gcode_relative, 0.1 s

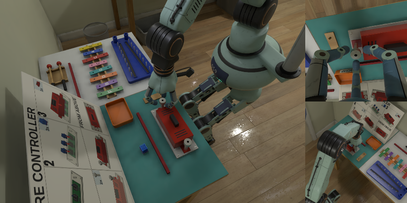R 412 180 872, 0 0 -100, 55 83 0, 35, tips 0 -25 146, 22 13 147, -22 13 146. Camera 573 555 1420, -19 -56 -81, -94 33 -1

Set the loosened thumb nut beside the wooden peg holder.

G91 G1 X0.0 Y0.0 Z0.0 A0.0 B0.0 C-11.4 S34.8
